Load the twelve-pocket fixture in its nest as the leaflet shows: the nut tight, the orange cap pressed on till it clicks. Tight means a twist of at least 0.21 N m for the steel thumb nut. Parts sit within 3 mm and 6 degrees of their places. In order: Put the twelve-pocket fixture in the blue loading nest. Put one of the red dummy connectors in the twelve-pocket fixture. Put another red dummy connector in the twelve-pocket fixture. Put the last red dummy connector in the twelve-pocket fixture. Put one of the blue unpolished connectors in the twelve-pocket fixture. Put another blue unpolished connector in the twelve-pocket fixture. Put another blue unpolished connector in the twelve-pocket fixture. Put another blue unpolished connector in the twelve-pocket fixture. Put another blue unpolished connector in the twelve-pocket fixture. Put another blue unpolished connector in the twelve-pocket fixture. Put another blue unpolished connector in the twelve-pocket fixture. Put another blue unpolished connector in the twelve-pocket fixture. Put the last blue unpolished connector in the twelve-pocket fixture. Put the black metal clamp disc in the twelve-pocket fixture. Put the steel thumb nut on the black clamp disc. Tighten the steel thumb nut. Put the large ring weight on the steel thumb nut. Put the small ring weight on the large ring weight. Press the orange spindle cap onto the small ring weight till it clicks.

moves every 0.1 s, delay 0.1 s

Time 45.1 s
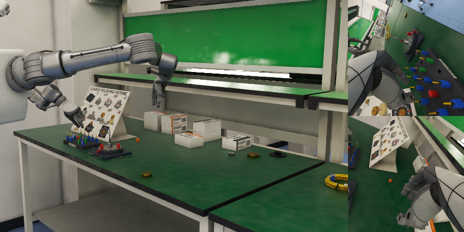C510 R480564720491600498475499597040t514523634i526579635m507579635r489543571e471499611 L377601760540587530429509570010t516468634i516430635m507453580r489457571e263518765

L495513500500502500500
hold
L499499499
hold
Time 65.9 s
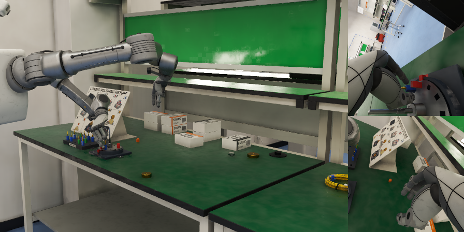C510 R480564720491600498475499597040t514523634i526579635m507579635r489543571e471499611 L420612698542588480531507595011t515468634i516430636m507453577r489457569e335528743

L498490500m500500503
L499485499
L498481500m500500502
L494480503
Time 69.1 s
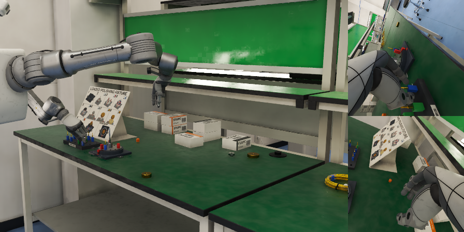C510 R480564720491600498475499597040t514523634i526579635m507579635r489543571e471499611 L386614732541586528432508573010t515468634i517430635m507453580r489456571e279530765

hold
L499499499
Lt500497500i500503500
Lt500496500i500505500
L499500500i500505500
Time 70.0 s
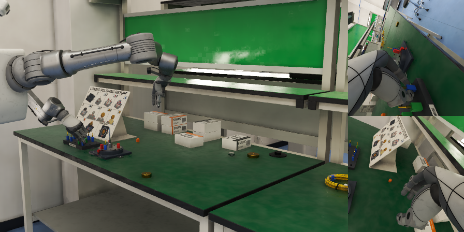C510 R480564720491600498475499597040t514523634i526579635m507579635r489543571e471499611 L386615732541586528432508573002t516464634i517437636m507453580r489456571e278530765

Lt502477491i504523489m500500497r500500498
Lt505463481i508536479r500500497
Lt505459477i508538476m500500496r500500497
Lt505459478i508539476m500500497r500500497
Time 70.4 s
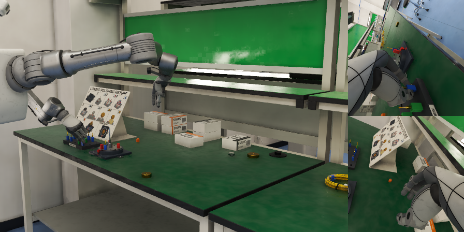C510 R480564720491600498475499597040t514523634i526579635m507579635r489543571e471499611 L386615732541586528432508573000t517462634i517439635m507453578r489456569e278530765

Lt505460478m500500497r500500497
Lt505461479m500500497r500500497
Lt505461479i508540476m500500497r500499497
Lt505461479m500500497r500499497
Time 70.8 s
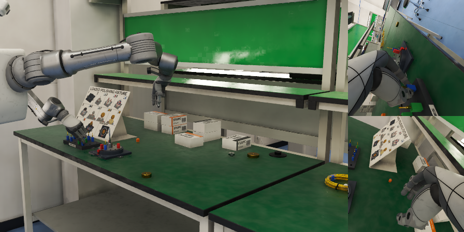C510 R480564720491600498475499597040t514523634i526579635m507579635r489543571e471499611 L386615732541586528432508573000t517461633i518439635m507453574r489456565e279530765

L499498500t505461479m500500497r500499497
L499496500t505461478m500500497
L499493499t505461478m500500497r500499498
L499490499t505461479m500499498
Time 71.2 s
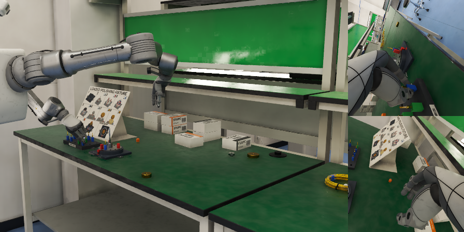C510 R480564720491600498475499597040t514523634i526579635m507579635r489543571e471499611 L386615732541586528432508573000t517460633i518439635m507453570r489455562e279530765

L502486497t505462479i509541475m500499498r500499499
L507483492t505462479
L515481486500502500500t505462479
L525482480500506500500t505462479
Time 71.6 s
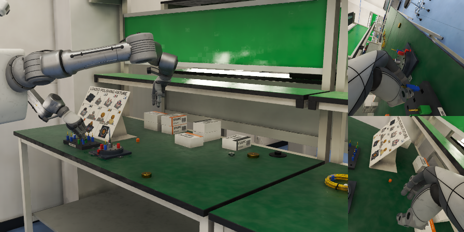C510 R480564720491600498475499597040t514523634i526579635m507579635r489543571e471499611 L388609731541586528432508573000t517460633i517438635m507451568r489454560e281525765

L531484475500511500500t505462479
L533486472500515500500t505462479
L535488470500517500500t505462479
L537489470500517500500t505462479
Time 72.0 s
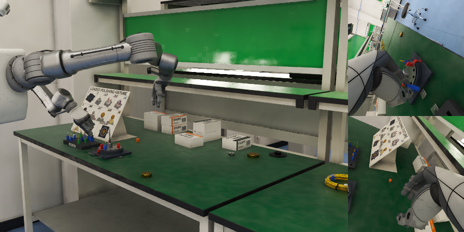C510 R481564720491600498475499597040t514523634i526579635m507579635r489543571e471499611 L400603720545587522444508582000t517460633i517438635m507451568r489454560e296518763

L538491469500517500500t505462479
L537494469500518500500t505462479
L533499472500516499500t505462480
L527505476500512499500t505462480
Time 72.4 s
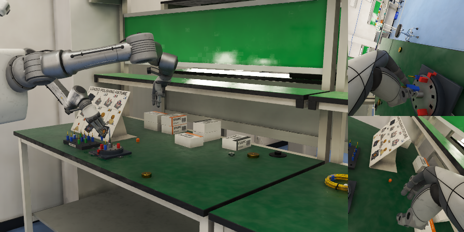C510 R481564720491600498475499597040t514523634i526579635m507579635r489543571e471499611 L417600707548587510466508594000t517460633i517438635m507451568r489454560e316515756

L519511482500508500500t504462480
L510514489t504462480
L504511495t504462480
L500505498t504462480
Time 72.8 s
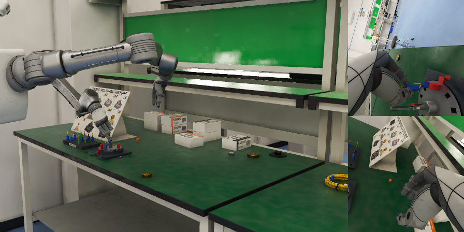C510 R481564720491600498475499597040t514523634i526579635m507579635r489543571e471499611 L426604699549587504479508597000t517460633i517438635m507451568r489454560e327520750

L499500499500500499500t504462480
Lt504462479
Lt504462479
L498501500t504462480
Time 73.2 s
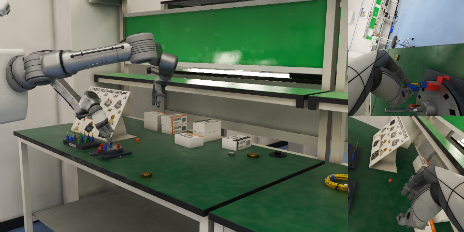C510 R480564720491600498475499597040t514523634i526579635m507579635r489543571e471499611 L427606698550587504479508597000t517460633i517438635m507451568r489454560e327522749

L498504500500501502500t504462480
L498506500500502502500t504462480
L499505500t504462479
L498504500t504462479
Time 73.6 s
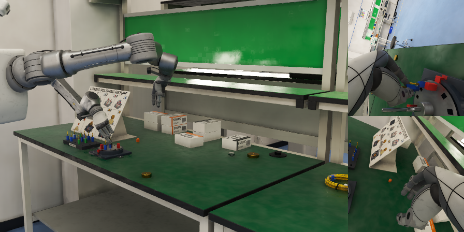C510 R481564720491600498475499597040t514523634i526579635m507579635r489543571e471499611 L426607698548587503480508598000t517460633i517438635m507451568r489454560e328522749

L498503500t504462479
L499503499t504462480
L499503499t504462480
L499503499t504462479i509541474
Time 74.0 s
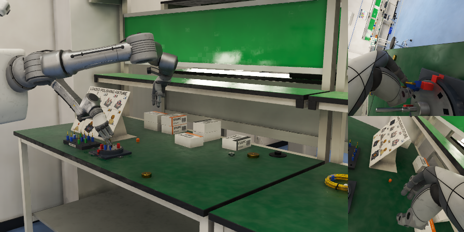C510 R480564720491600498475499597040t514523634i526579635m507579635r489543571e471499611 L426609698548588503481508598000t517460633i517438635m507451568r489454560e328524749

Lt504462479
Lt504462479
L498499500t504462480
Lt504462480
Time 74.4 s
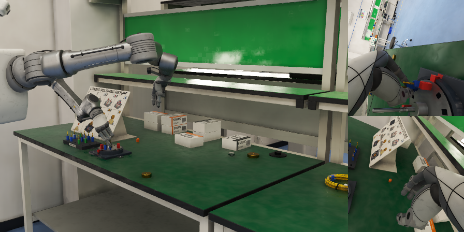C510 R481564720491600498475499597040t514523634i526579635m507579635r489543571e471499611 L426610698548588503481508598000t517460633i517438635m507451568r489454560e329525748

Lt504462479
L499501500t504462479
L499502500t504462479
L499503499t504462479
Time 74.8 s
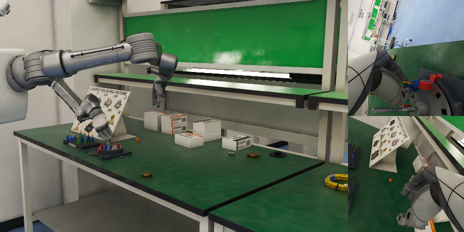C510 R481564720491600498475499597040t514523634i526579635m507579635r489543571e471499611 L426610698548588503481508598000t517460633i517438635m507451568r489454560e328525748

Lt501480492i504523490
Lt500499500i500501500
L498499500t500501500i500499500
hold
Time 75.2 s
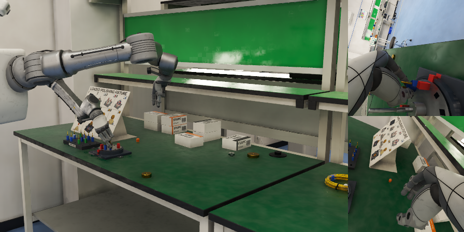C510 R481564720491600498475499597040t514523634i526579635m507579635r489543571e471499611 L426612698548588503481508598001t517462634i518438636m507451568r489454560e329526748

Lt500500499i500500499
Li500500499
Lt499504500i499496500m500500501r500500501
Lt499506500i499494500m500500502r500502505
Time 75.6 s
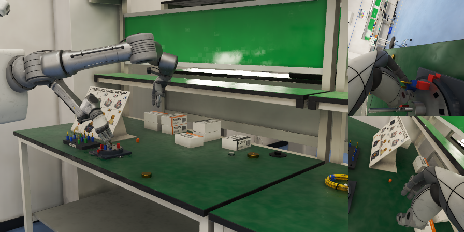C510 R480564720491600498475499597040t514523634i526579635m507579635r489543571e471499611 L426612698548588503481508598003t516463633i518436635m507451568r489454560e328526748

Lt499505501m500501508r500501506
Lm500501505r500501506
Lt500500501m499501507r500501506
Li500501500m499500506
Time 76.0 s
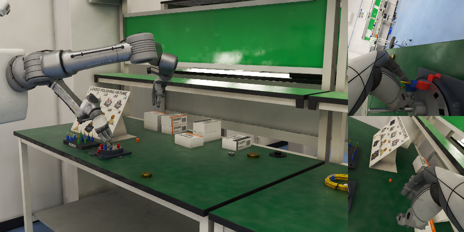C510 R480564720491600498475499597040t514523634i526579635m507579635r489543571e471499611 L426612698548588503481508598011t515468634i517430635m507453574r489455566e328526748

L499497499r500501503
L499493499
L498487499m500500501
L499482499
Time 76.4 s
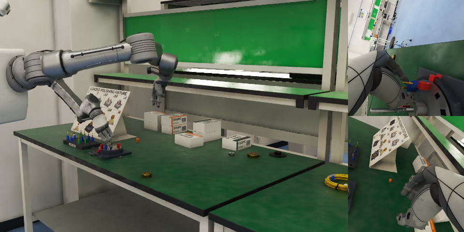C510 R481564720491600498475499597040t514523634i526579635m507579635r489543571e471499611 L426611698548588503481508598010t515468634i517430635m506453579r489457571e329525748

L493478502
L482475508
L471476518500498500500
L463482529500495500500
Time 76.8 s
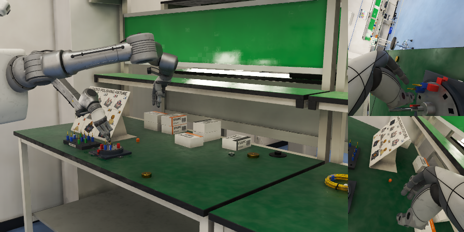C510 R481564720491600498475499597040t514523634i526579635m507579635r489543571e471499611 L423602699548587503481507598010t515468634i517430635m507453580r489457571e325517751

L461489538500492500500
L462495543499489500500
L466501546499486500500
L469505547500485500500
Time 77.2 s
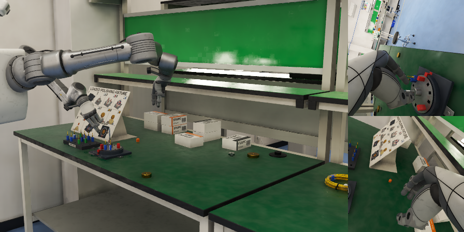C510 R480564720491600498475499597040t514523634i526579635m507579635r489543571e471499611 L408597715548587508470508595010t515468634i517430635m507453580r489457571e307511760

L473508548501485500500
L477511549500486499500
L483514547500486499500
L489516543501485500500
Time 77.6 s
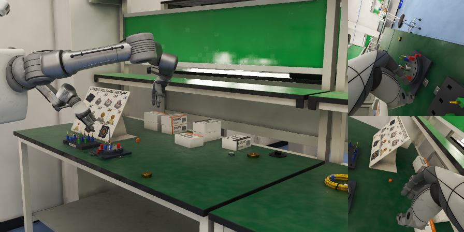C510 R480564720491600498475499597040t514523634i526579635m507579635r489543571e471499611 L397600736546587518450508586010t515468634i517430635m507453580r489457571e289515765

L495517533501486500500
L499517521501489499500
L500513512501493499500
hold
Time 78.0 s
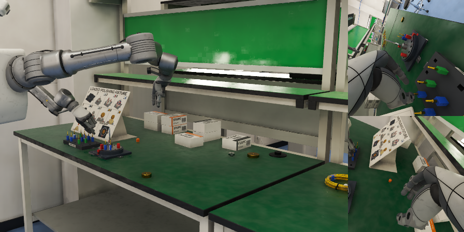C510 R480564720491600498475499597040t514523634i526579635m507579635r489543571e471499611 L394607750542587526436508576010t515468634i517430635m507453580r489457571e282522765

L499500501
hold
L499499499500500500500
L499502499
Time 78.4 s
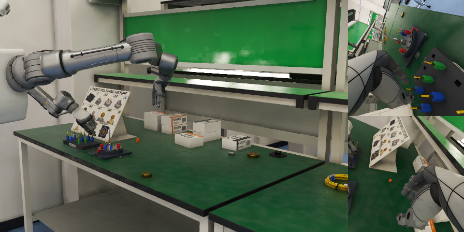C510 R480564720491600498475499597040t514523634i526579635m507579635r489543571e471499611 L394609752541586529432508573010t515468634i517430635m507453580r489457571e282524765

L499508500
L498510501
L498509501
L499507500
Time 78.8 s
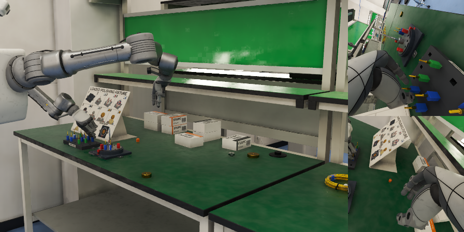C510 R481564720491600498475499597040t514523634i526579635m507579635r489543571e471499611 L394613753541587528433508573010t515468634i517430635m507453580r489457571e282527765

L499505499
L499503499
hold
hold
